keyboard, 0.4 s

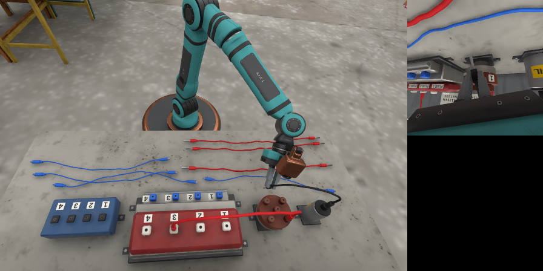R 292 642 262, -23 64 -73, 97 20 -13, 14. Base. Camera 720, 6 81 59, 100 -8 0

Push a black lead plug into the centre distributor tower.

> a1 r78 s28 k9 q3 l6 x14
